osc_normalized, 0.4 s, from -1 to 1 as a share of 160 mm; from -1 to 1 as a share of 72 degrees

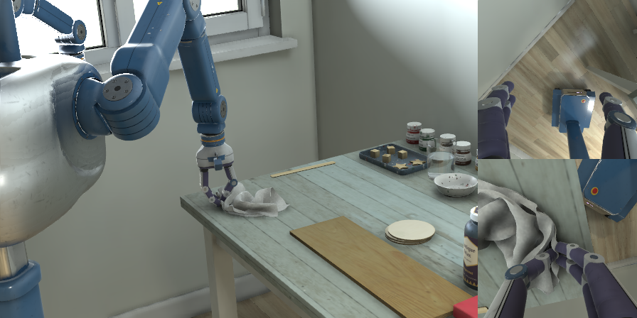R 515 -221 22, 1 -1 -100, -50 87 -1, 0, tips 0 -9 147, 12 5 148, -12 5 148. L 659 225 186, 0 0 -100, 0 -100 0, 126, tips 0 75 145, 12 -74 147, -12 -74 147. Camera -1117 -874 759, 88 32 -34, 31 -95 -8

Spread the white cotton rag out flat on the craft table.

[0.015, -0.026, 0.218, 0.000, 0.000, 0.000, 1.00, 0.000, 0.116, -0.057, 0.000, -0.063, -0.037, 0.000, -0.060, -0.042, 0.000, 0.000, 0.000, 0.000, 0.000, 0.000, -1.00, 0.000, 0.000, 0.000, 0.000, 0.000, 0.000, 0.000, 0.000, 0.000]
